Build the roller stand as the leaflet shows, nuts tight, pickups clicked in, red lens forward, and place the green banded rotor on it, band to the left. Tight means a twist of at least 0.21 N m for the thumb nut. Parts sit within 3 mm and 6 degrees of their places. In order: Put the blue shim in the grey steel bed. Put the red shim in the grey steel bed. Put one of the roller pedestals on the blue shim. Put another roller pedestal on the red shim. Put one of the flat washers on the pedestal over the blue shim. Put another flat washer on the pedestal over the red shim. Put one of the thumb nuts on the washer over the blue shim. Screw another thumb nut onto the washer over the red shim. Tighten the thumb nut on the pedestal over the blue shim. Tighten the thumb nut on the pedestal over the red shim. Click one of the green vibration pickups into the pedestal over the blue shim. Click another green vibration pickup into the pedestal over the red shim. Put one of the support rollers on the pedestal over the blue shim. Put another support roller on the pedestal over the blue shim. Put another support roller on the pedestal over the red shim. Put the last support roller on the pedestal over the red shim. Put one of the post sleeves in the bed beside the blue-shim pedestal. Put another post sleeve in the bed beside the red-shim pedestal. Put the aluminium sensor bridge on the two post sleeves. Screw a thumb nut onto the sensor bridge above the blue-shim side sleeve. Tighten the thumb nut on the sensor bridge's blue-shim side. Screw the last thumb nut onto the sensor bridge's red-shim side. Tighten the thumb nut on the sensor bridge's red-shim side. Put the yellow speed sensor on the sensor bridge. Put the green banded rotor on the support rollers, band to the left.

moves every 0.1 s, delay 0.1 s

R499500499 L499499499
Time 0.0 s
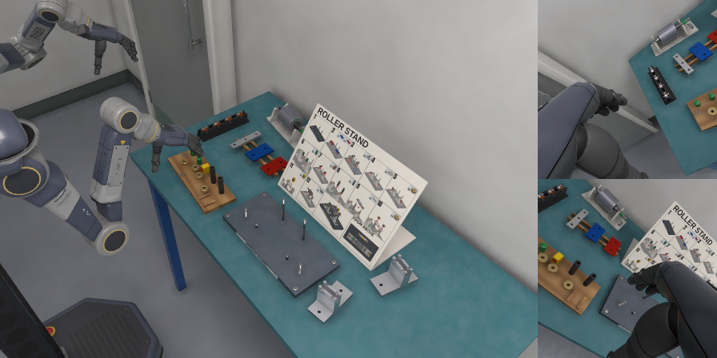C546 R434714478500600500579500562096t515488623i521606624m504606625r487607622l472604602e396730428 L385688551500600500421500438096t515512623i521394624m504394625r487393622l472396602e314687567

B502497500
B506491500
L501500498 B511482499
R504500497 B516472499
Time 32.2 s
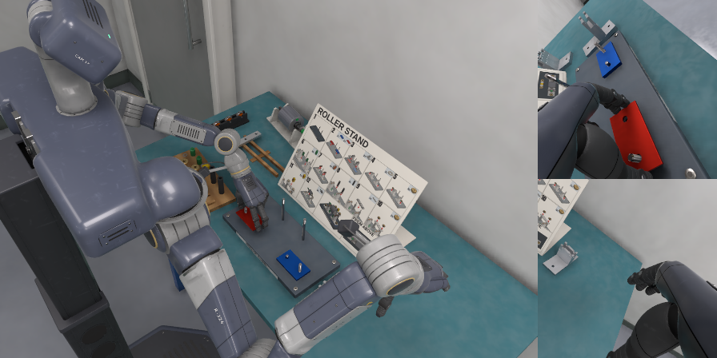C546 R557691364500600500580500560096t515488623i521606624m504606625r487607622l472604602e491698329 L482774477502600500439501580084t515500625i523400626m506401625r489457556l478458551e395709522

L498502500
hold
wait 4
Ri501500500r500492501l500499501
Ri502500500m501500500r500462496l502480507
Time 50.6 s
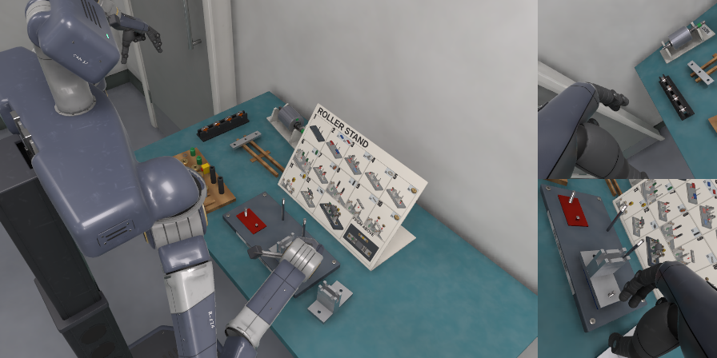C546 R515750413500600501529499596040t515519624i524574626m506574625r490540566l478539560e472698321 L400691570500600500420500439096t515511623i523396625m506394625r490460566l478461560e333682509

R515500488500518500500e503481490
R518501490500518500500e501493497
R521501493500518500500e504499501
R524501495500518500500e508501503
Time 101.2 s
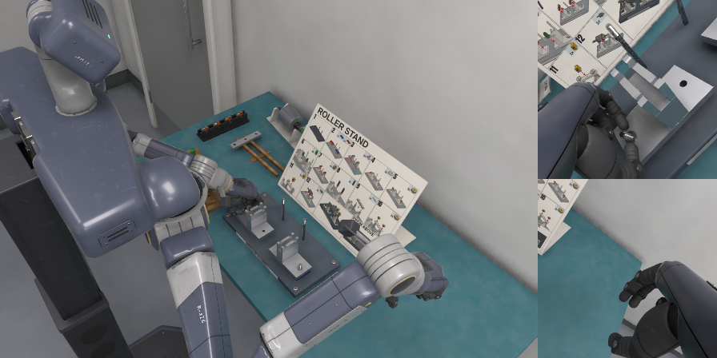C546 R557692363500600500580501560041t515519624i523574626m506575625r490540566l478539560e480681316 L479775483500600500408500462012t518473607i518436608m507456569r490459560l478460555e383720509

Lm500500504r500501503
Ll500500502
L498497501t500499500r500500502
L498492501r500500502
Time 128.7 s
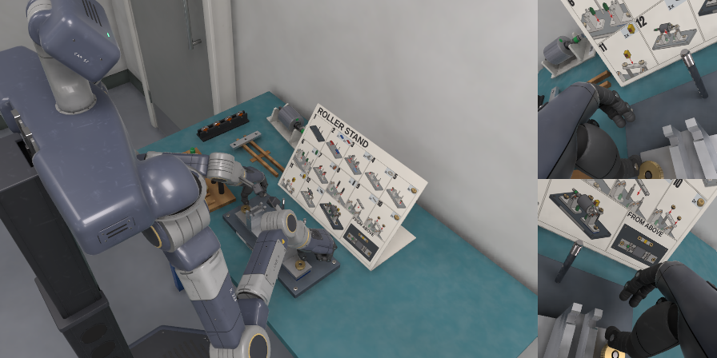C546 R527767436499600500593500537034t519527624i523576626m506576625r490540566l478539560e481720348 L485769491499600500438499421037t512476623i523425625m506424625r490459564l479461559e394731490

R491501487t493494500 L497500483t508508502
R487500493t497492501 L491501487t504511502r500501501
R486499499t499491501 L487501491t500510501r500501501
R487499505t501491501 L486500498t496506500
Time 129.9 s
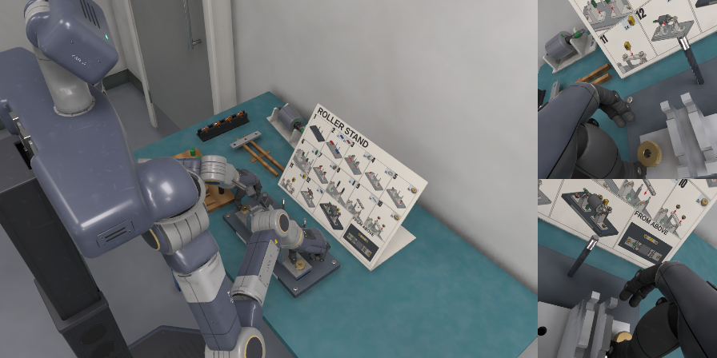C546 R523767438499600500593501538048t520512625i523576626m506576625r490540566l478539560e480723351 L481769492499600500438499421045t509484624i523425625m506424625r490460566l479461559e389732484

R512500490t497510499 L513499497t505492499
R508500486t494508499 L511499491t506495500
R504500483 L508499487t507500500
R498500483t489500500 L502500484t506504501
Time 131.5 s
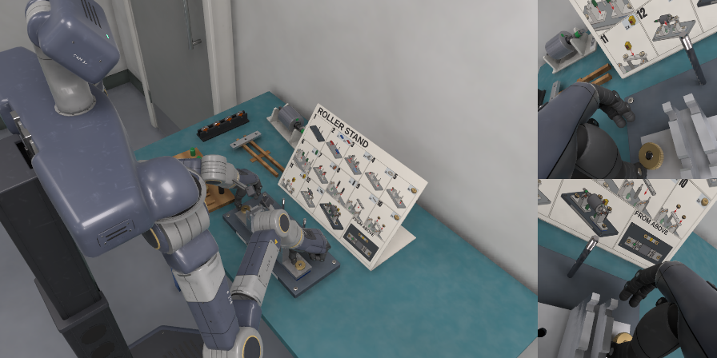C546 R523767438499600500593501538051t520509625i523576626m506576625r490540566l478539560e478723352 L481769492499600500438499421050t509489624i523425625m506424625r490460566l479461559e388733482

R511500490t496512500 L513499497t505491499
R508500486t494510499 L511499491t508492500
R505500483t490510499 L508499485t510495501
R501501481t489508499 L503500482t511500501
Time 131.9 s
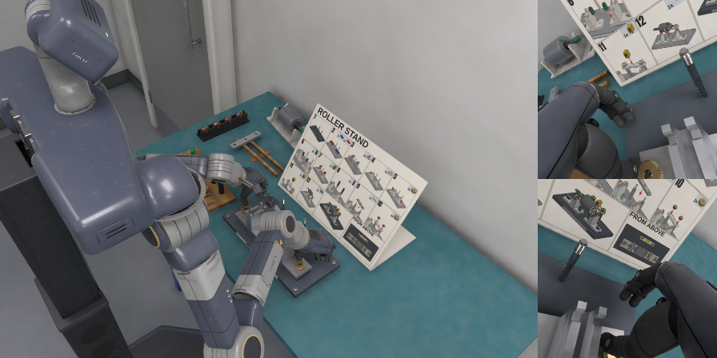C546 R525767437499600501593501538042t527519624i523576626m506576625r490540566l478539560e478722349 L485769491499600500438499421037t509477623i523425625m506424625r490460566l479461559e394731487

R496501482t486501500 L498500482t510505502
R489500489t485493501 L492501484t507509502
R485500495t488487502 L487501489t502511502
R484500503t493485502 L484501496t498512501
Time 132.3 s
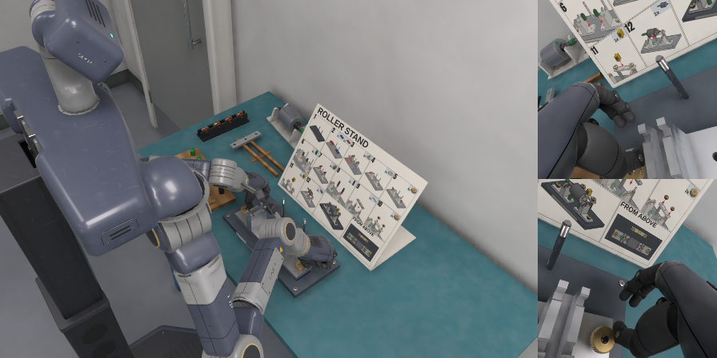C546 R524768431500600501593500537030t511530622i523576626m506576625r490540566l478539560e477720345 L485769485499600500438499421036t522476624i523425625m506424625r490460566l479461559e392732484

R487500508t499487501 L486500502t496508500
R492500512t503491501 L489501508t494505500
R498500513t506495500 L493500511t494501500
R503500512t508499500 L497500512t495498500
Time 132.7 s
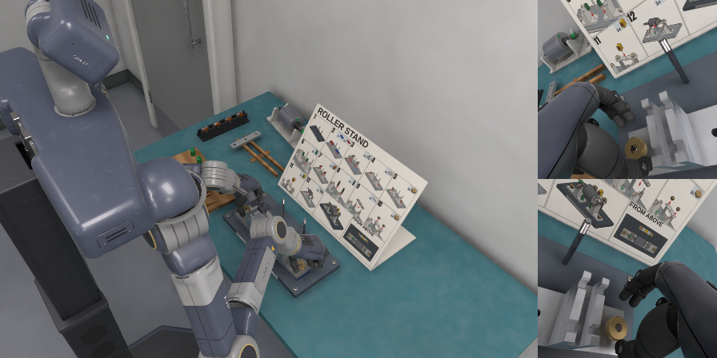C546 R520768435499600500593501538050t506510624i523576626m506576625r490540566l478539560e476723348 L479769487499600499439499421050t518489625i523425625m506424625r490460566l479461559e386734475

R507499510t509504500 L501500512t496495500
R510499506t509509501 L505500512t496492499
R512499502t506513500 L509500509t498490499
R513500496t502515500 L512500504t502489499
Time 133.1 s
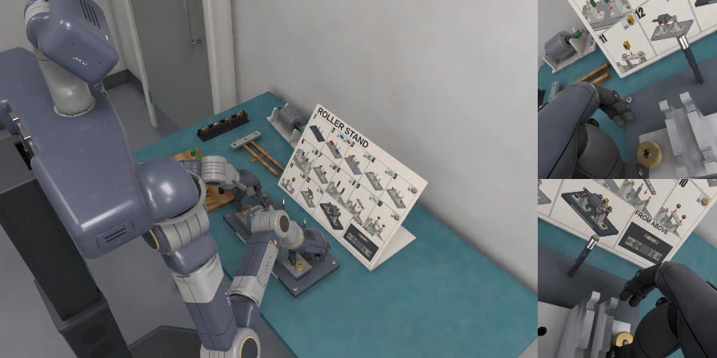C546 R523768438499600500593501538052t519508625i523576626m506576625r490540566l478539560e477724352 L481770491499600500438499421049t510489624i523425625m506424625r490460566l479461559e388733480

R512500490t498515499 L513499497t505489500
R509500485t495512499 L512499490t507491500
R505500483t492508499 L509499485t508495500
R498500483t489502500 L503499483t509501501
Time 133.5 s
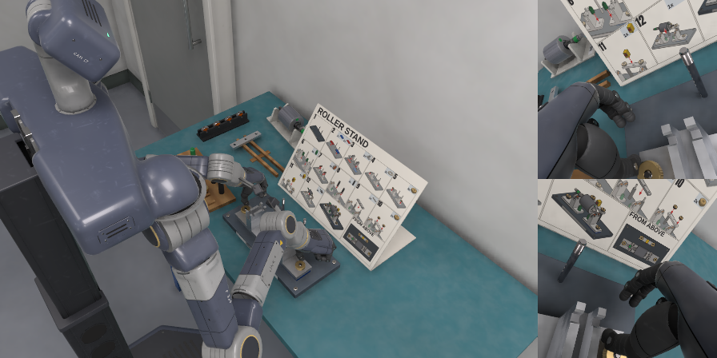C546 R526768435499600501593500537034t522527623i523576626m506576625r490540566l478539560e477723349 L486769491499600500438499421034t512474623i523425625m506424625r490460566l479461559e394732487

R492500486t490496501 L497500483t507505501
R488500491t492492501 L491501486t505508502
R485500497t494487502 L487501490t502511502
R485500503t498485502 L485502496t498513502
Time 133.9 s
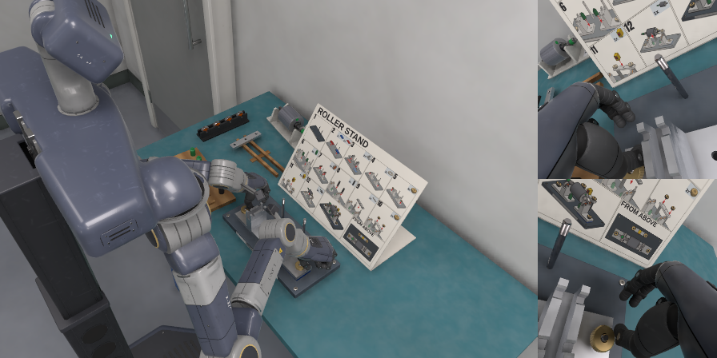C546 R524768431500600501593500537031t511530622i523576626m506576625r490540566l478539560e476721345 L485769486500600500438500421034t522473623i523425625m506424625r490460566l479461559e392733483

R487500507t502486502 L486501500t494512501
R490500507t506489501 L491500502t492509500
Rt509494501 Lt491504500
Rt507498500 Lt493501500
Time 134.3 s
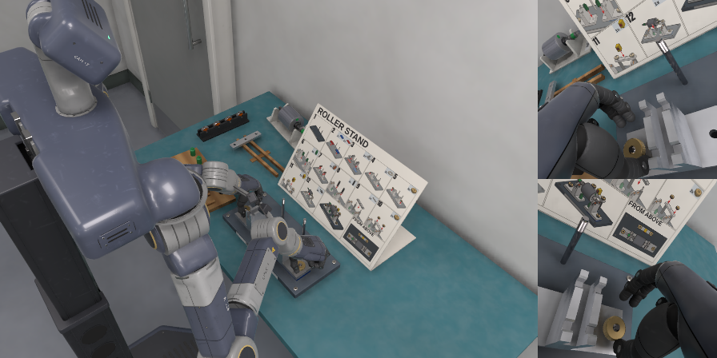C546 R520768433500600500593500538048t512512625i523576626m506576625r490540566l478539560e475722346 L481769485499600500439499421048t516488625i523425625m506424625r490460566l479461559e388734476

Rt505501500 L499500500t495498500
Rt503503500 Lt497496500e500499503
Rt502504500 Lt499495499
Rt501505500 Lt500495499
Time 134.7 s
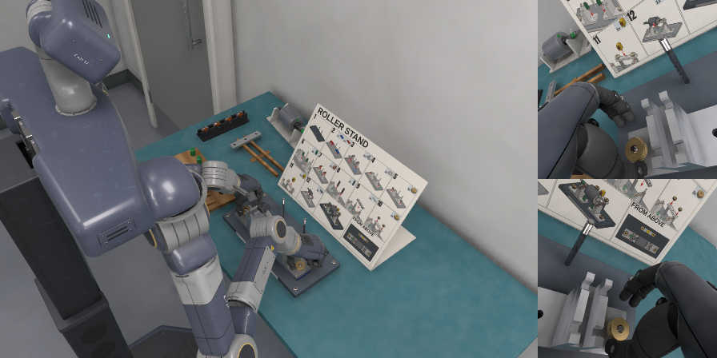C546 R520768433499600500593501538048t517512625i523576626m506576625r490540566l478539560e475722347 L481769485499600500438499421048t512488625i523425625m506424625r490460566l479461559e388734477

R499499499500498500500t500505500 L498500501t501494499
R493500497500488500500t499506500 L496500505t501493500
R488502495500477499500 L495499510t502493500
R490502495500472500500 L498499512t502492500
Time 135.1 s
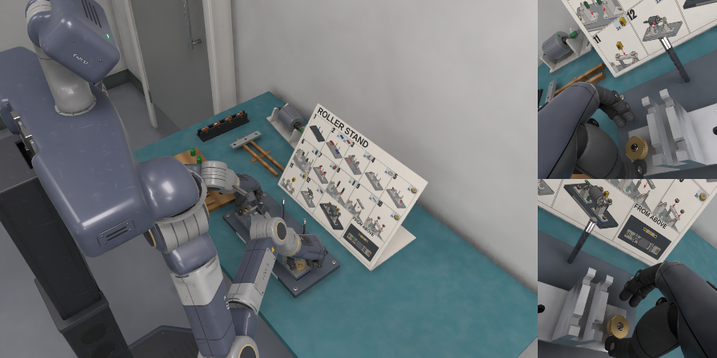C546 R518768433500600500587500549044t517517625i523576626m506576625r490540566l478539560e479716340 L480770486499600499438499421047t513486624i523425625m506424625r490460566l479461559e386734473

R495500498500471500500t499500500 L501500512
R499500501501471500500 L505501511t502489499
R500500501501471501500 L510500509t503488499
R500500500500471501500 L512499504t506488499
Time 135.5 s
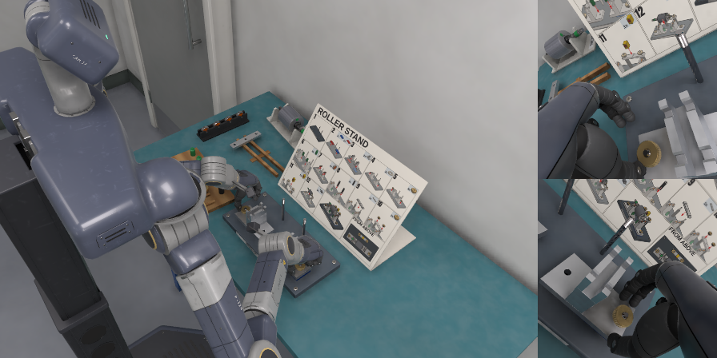C546 R516769432500600500554500584042t516518625i523576626m506576625r490540566l478539560e494699333 L481770491499600500438499421043t510483624i523425625m506424625r490460566l479461559e388733480

R500499500500473500500 L512499498t507491499
R500499500501484500500 L510499491t507496500
R500498499501495500500 L506500487t506501501
L501500486t504505501
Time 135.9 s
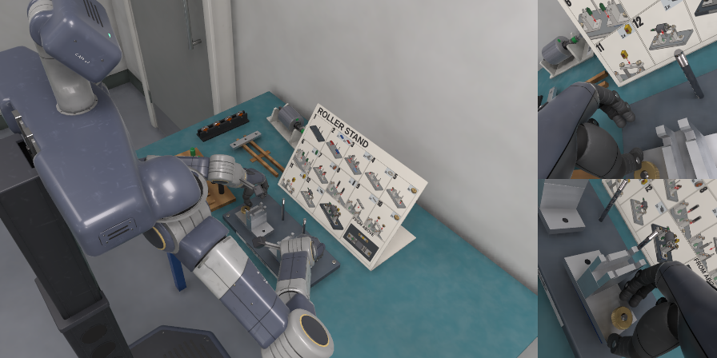C546 R517769432499600500531500595043t516518625i523576626m506576625r490540566l478539560e507684336 L486770490499600500438499421033t516472623i523425625m506424625r490460566l479461559e393732486

L496500488t501507501
L491500490t499509501
L488501494t497510501
L486501498t495511501
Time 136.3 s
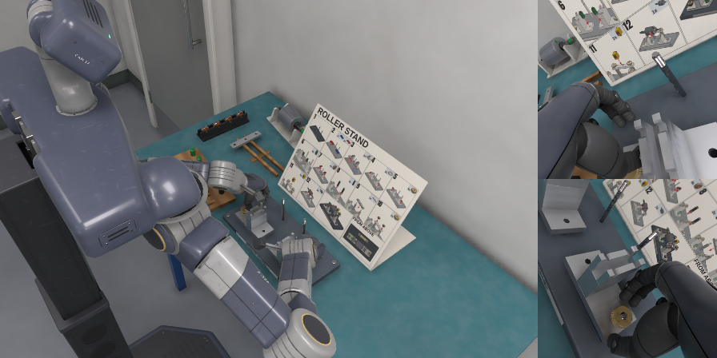C546 R517769432499600500531500595043t516518625i523576626m506576625r490540566l478539560e507684335 L484770485500600500439499421037t522477624i523425625m506424625r490460566l479461559e392733482

L485500501t493510501e485504479
L486500498t491507500e486504475
L487501493500499500500t492502500e489502476
L491501492500494500500t498498500e495501461
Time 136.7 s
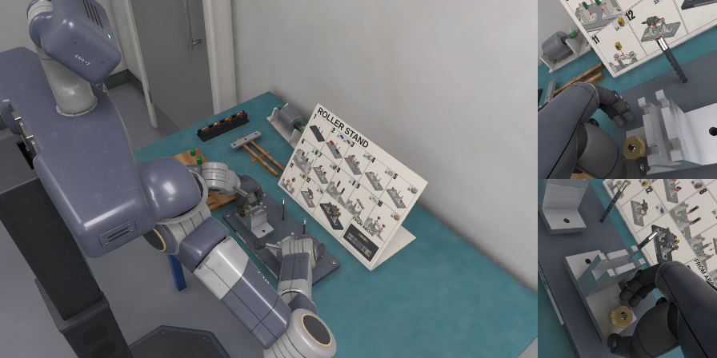C546 R517768432499600500531500595043t516518625i523576626m506576625r490540566l478539560e507684335 L479770483499600499439499421047t514487624i523425625m506424625r490460566l479461559e385734472

R499500500 L497500498501488500500t501496500e505500446
L500499499500486500500t502496500
L500499499500483500500
L498501499501479500500
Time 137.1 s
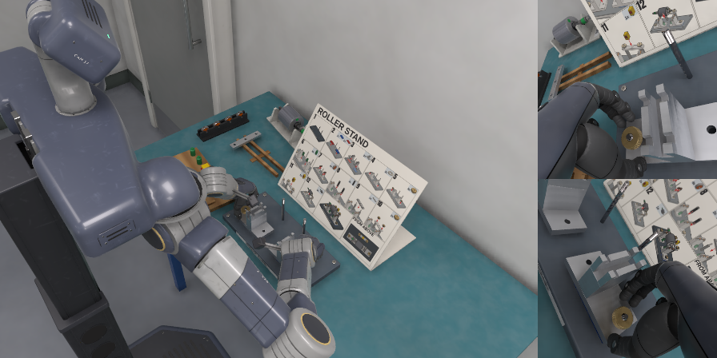C546 R517769432499600500531500595043t516518625i523576626m506576625r490540566l478539560e507685336 L478770482499600499457499410043t514483624i523425625m506424625r490460566l479461559e389733451

L498500500501475500500
L499499501500473500500
L500499500500477500500
L499500500501488500500
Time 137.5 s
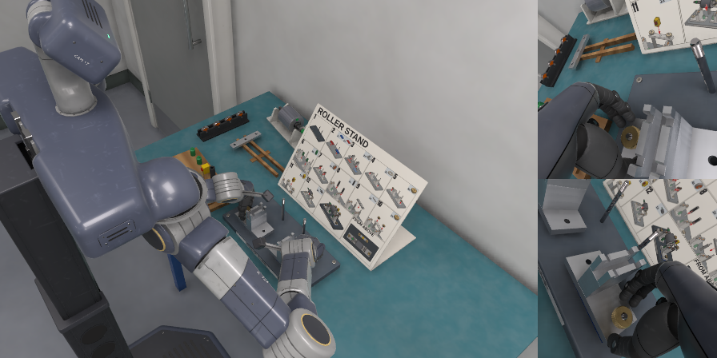C546 R517769432499600500531500595043t516518625i523576626m506576625r490540566l478539560e507685335 L478770482499600499489499401043t515483625i523425625m506424625r490460566l479461559e400727435

hold
L498500500500500500500t501500500
hold
Rt499507500i500493500m500493500 Lt501493500i500507500m500507500
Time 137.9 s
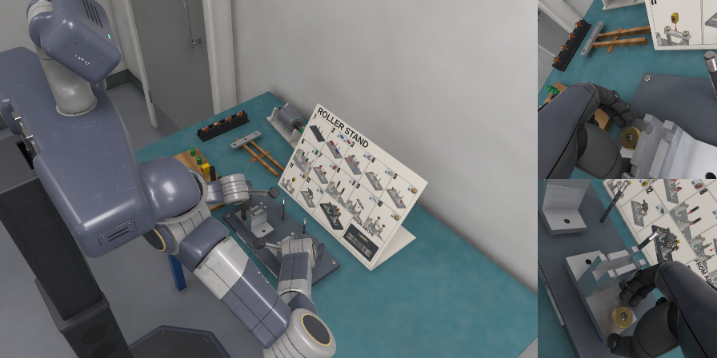C546 R517769432499600500531500595043t516518625i523576626m506576625r490540566l478539560e507685336 L478770482499600500495500400043t515482624i523425625m506424625r490460566l479461559e401727435

R499500500500499499500t499512500i500487500m500488500 L499499499t500488500i500512500m500512500
Rt500512500i500488500m500488500 L499499499500500499500t500488500i500512500m500512500
Rt501510498i500495499m500495499r500500499l501500499 Lt500492498i500504499m500504498
Rt502523492i499489496m500491496r500500497l501500498 Lt502479492i499510496m499510495r500500498l500499498
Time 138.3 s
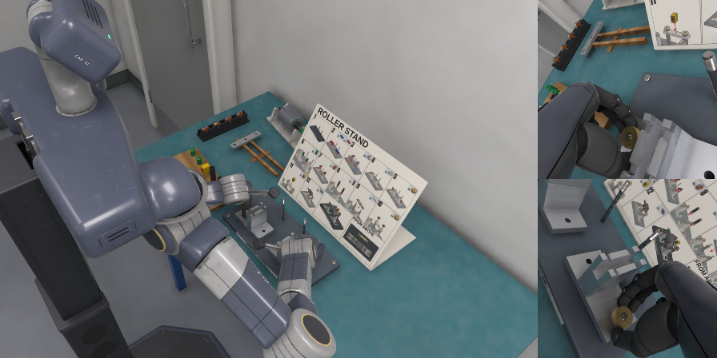C546 R517769432500600500530500595022t515528625i524565626m506564626r490540566l478539560e507685336 L478770482500600500495500400023t515472625i524435626m507434626r490460566l479461559e401727435

Rt505537483i497482493m500484492l501500497 Lt504464483i498518493m499517491r500500497l501500497
R498499500t505537483i497481493r500500497 Lt503467486i498517494m499517493r500500497l501500497
R497499498t505538481i497480492m499483491r500500497l500500498 L498498497t502474489i498514495m500514494r500500497l501499497
R496499497500504500500t504533485i497482493m499485493r500500497l500500498 L498498496500505500500t502474489r500500497l500500498
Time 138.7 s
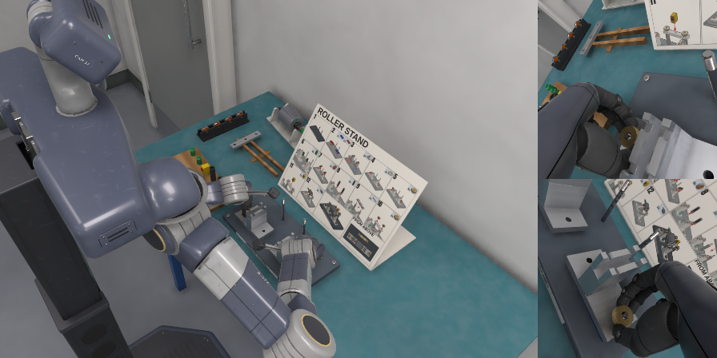C546 R517769431500600501530499595018t515531624i524565625m507564625r490540562l479539556e506685335 L478770482500600500495500400019t516469623i524436625m506435624r490460563l479461556e400727435

R496499497499515500500t503525490i497486495m499488495r500500497l500501498 L497499496500516500500t502472488i497515495m499516493r500500497l500500498
R496499498499524500500t504523491r500500497l501501498 L496499497500524500500t503469486i497518494m499518492r500500497l500500498e473514530
R496499498500528500500t504524491l500501498 L496499497500528500500t504465483i496520493m499520491l500499498
R496499499500527500500m500487494r500501498l500501498 L496499498499527500500t503464481i496522491m499522490r500499498l500499498
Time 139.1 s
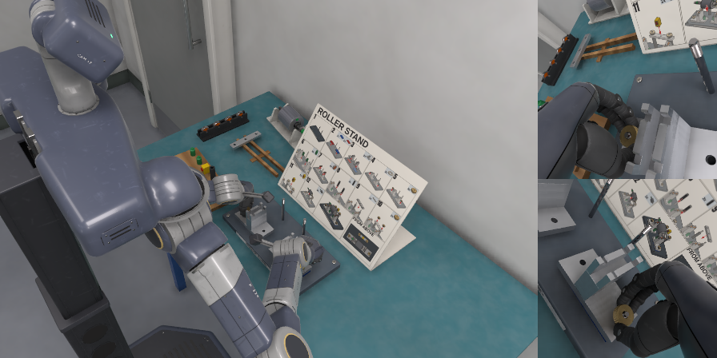C546 R516769431500600501557499582018t514532624i524566625m506565625r490540559l479540553e490702332 L478770482500600501466501406019t517468623i524435625m507434625r491460559l479460553e391732446

R496499499499523500500 L496499498499522500500
R496499499499518500500e482521511 L497498498500518500500t502465482r499499498l500499499e488505570
R496499499500516500500t504524490i497483494m500486494r499501499l500501499e494512510 L498498498500517500500e494499578
R496499500500520500500t505525490i497482494e502509513 L497498499499520500500t502467483m498521490r499499499l500499499e494491571
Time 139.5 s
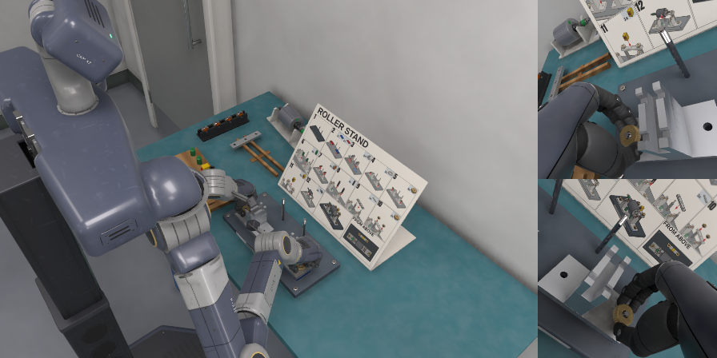C546 R516769431500600500578499562018t514532623i524566625m506565625r490541557l478541552e481712336 L478770482500600501440501420018t516468623i523435625m507434625r490459557l478459551e385734474

R496499500499525500500t505527488m500484493e498516519 L496498499499525500500t503468485i498520493m498520491r500498499
R496499501500527500500t505528488i497481493r500501499l500500499e487524525 L495499500499528500500t501475490i499516495m499516493l500499499
R496499501500528501500t504528488e489523528 L495499500499528500500
R496499501500529501500r500501499e491521530 L496498500500528500500t501472488i498518493m500518492
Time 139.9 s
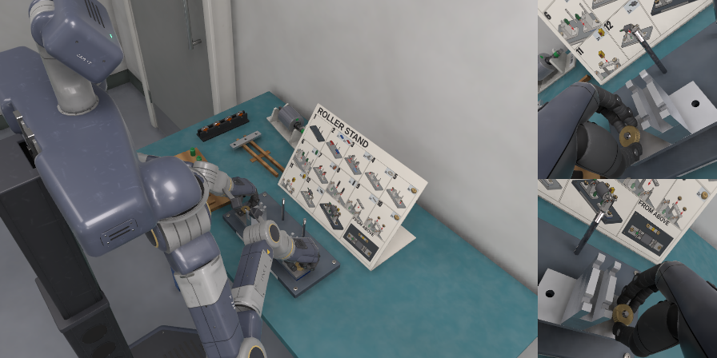C546 R516769431500600500594499533018t515532624i524566625m506565625r490542556l478542551e478720345 L478770482501600500417501445019t516467623i524434625m505433625r490457556l478458550e381727498

R496499502499529500500 L496499500500529500500t501472487i497519493
R496499502500529500500 L496499501500529500500t501471487m500519492
R496499502500528500500t504527489i498482494m499485494 L496498501500528500500t502469485i497521492m500521490
R496499502500520500500 L497498501500520500500t502467484m499522490
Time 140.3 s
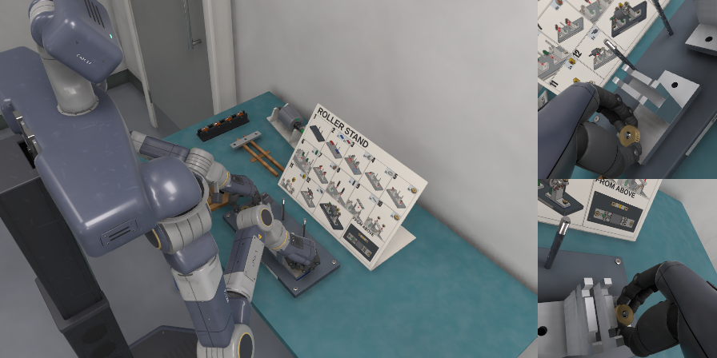C546 R516769432500600500599500486018t515532624i524565625m506565625r490543556l478542551e469729360 L477770482501600500401501489018t515467623i524435625m507433625r490457556l478458550e380716514

hold
R496499501500502500500t504525490i497484495m500486494 L497498501t503468485
Rt505524491 L497498501500500500500t503469485
hold
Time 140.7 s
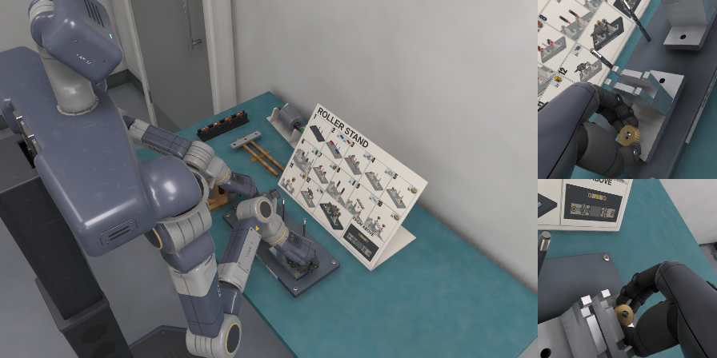C546 R516769432500600500598500478018t514532624i525565625m505565625r490543556l478542551e466731363 L477770482501600500400501496018t515467623i525435625m504433625r490457556l478458550e380713517

Rt504520492i497486495m500488495 Lt502473488i496518493m501520491
R498499501500497500500t501510497i498494498m500495498 L499498502500498500500t501487496i498508498m501509497
R500499500500494500500t499500500i500501500m500501500 L501498502500494500500t500501500i501500500m500499500
R501498501500481500500t500499500i501502500m500502500 L502499501500481500500t500501500i501499500m500498500
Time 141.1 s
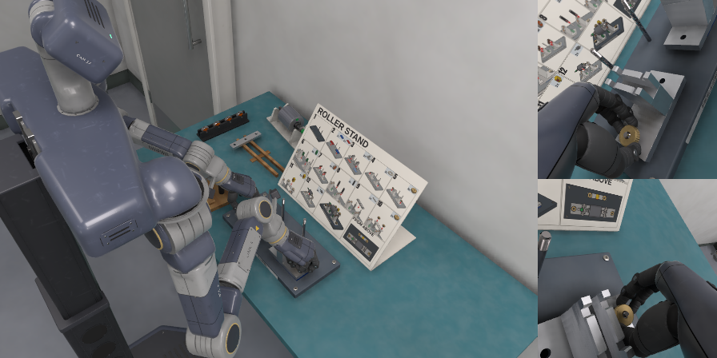C546 R516769432500600499598500482020t514530624i525566625m505565625r490543556l478542551e468730362 L477770482500600499400500493020t515468623i524434625m504432625r490457556l478458550e380715516

R501499501500465500500t500498500i501503500m500503500 L502499501500465500500t500502500i500497500m499497500
R501500499500455500500t500497500i500504500m500503500 L502499500501455500500t500503500i500496500m500496500
R500500497500453501500t501494500i499504500m500505500r500499502l500499501 L502498500501452500500t501506500i499496500m501497500r500501502l500501501e516535430
R500499497501462501500t500494500i499502500m501503500r500498506l501498505 L501499499501461500500t501507500i499498500m502500500r500502506l501502505
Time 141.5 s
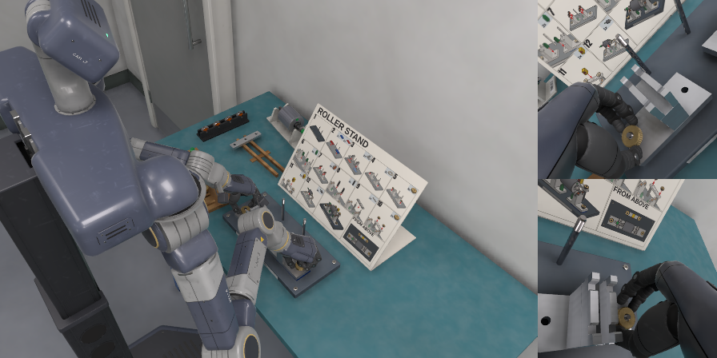C546 R516769432501600499594500533028t515527624i525569625m505569625r490543556l478542551e484716343 L478770482501600499417500444028t514472624i525430625m504429625r490457556l478458550e383730491

R499499499501475501500m501501500r500500505l500499504 L499500499501474501500t502505500m502501500r500501505l500502504
R499499500500482500500t500499500r500499503l501498504 L498501500500482501500t500502501r500501503l501502505e510507465
R499499501500484500500r500500502l501498503 L496501500500485501500t500500501r500500502l500500503
R499499501501485500500i499500500r500500502l501499503 L497500501500485500500r500500502l500500503
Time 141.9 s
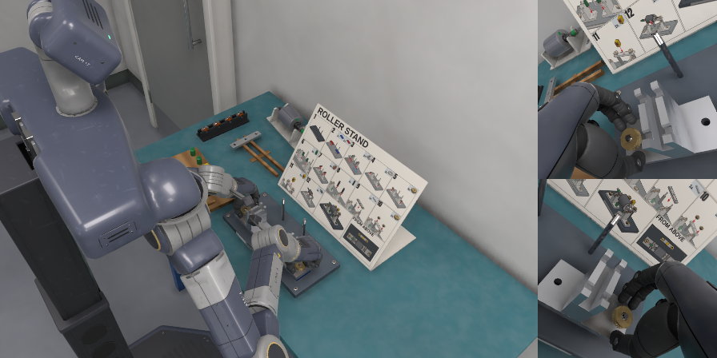C546 R517769432500600499575500566034t514522624i524571625m506571625r490541561l478539556e492704336 L478770482500600499444499417034t515478624i524429625m506429625r490459561l478461556e388734476

R499500500501485500500r500500502 L499500501500484500500r500500502l500500502
R498500499500479500500r500500502l500500502 L500500500500478500500r500500502
R498500499500469500500r500500502 L500500500500470500500r500500502l501500501
R500499500500467500500r500500502l500500501e543444512 L500498499500468500500r500500502l501500501
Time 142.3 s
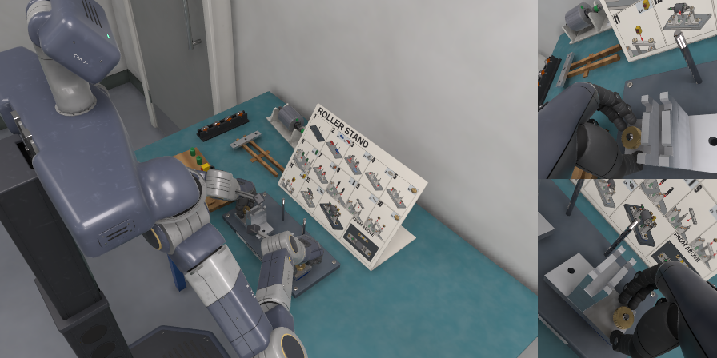C546 R516769432500600500546500589034t515522624i523571625m506571625r490541564l479539559e504689335 L478770482500600500477500403033t515478625i524429625m506429625r490459564l478461558e399732484

R501498500500480500500 L500498499500480500500
Rr500499501 Lr500501501
R497499500 L497499500500499500500
hold
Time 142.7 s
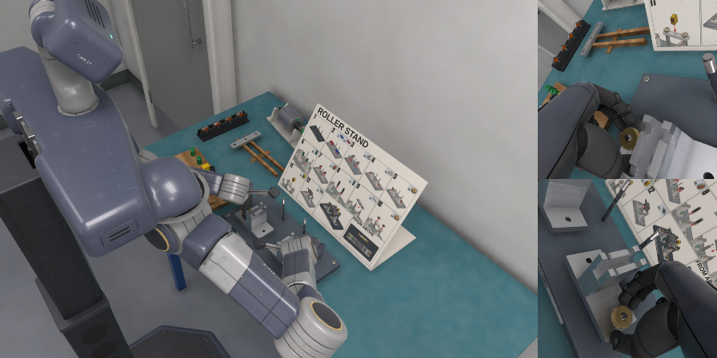C546 R517769432500600500530500595034t515522624i523571625m506571625r490541566l478539559e511680338 L479770482500600500495500400033t515477625i524429625m506429625r490460566l479461559e406730485

hold
R500500500t500504500i500496500m500495500 L500501500500501500500t500494500i500505500m500505500
R501500500501501500500 L500501501
Rt500504500i500495500m500495500 Lt500494500i500505500m500505500
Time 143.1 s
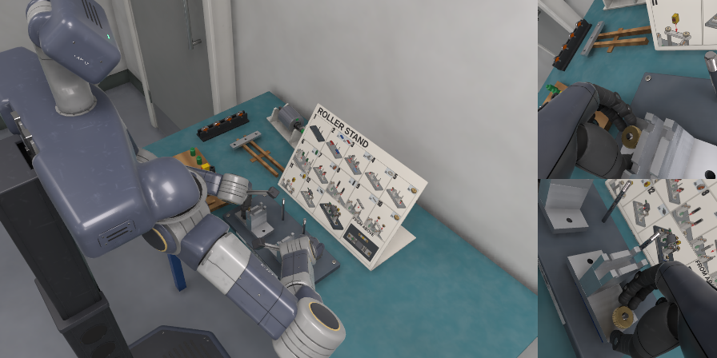C546 R517769432500600500531500595027t515525624i523568625m506567625r490540566l479539559e510680338 L479770482500600500495500400025t515473625i524433625m506433625r490460566l479461559e406730486

R498499500500500500500t500504500i500495500m500495500 Lt500495500i500505500m500505500
R497499498i500495500 L498499497t500492498i499503499m500503499
R497499496500502500500t501506499i500497499m500497499 L498500495500502500500t502480493i499508497m500509496r500500497l500500498
R496500496500512500500t503522493i498488496m499489495r500500498l500501498 L498500496500512500500t503471488i498514495m500515493
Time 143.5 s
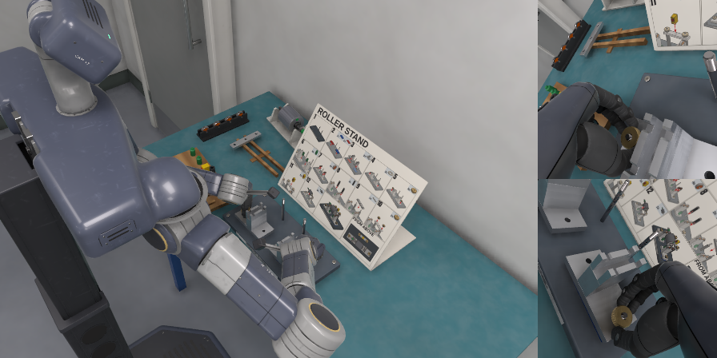C546 R517769431500600501531499595023t515528624i524566626m506565626r490540566l479539559e509681337 L478770482500600500495500400021t515470624i524434625m506434626r490460566l479461559e406730485

R496500497500522500500t505536483i497480492m499481490r500500497l501500497 L497500497500523500500t503471487i498517494m500517492r500500497l501500497
R496499498499527500500t506539481i497477491m499478489r500500497l501501497 L496499498500528500500t504465483i497520493m499521490r500500497e466507489
R496499499499528500500t506538481i496475490m499477488r500500497l501501497 L496500498500528500500t504464481i496522492m499522489r500500497l501499498
R497499500500527500500r500500497 L497500498499527499500t503465482i496521492r500500497l500500498e461507448
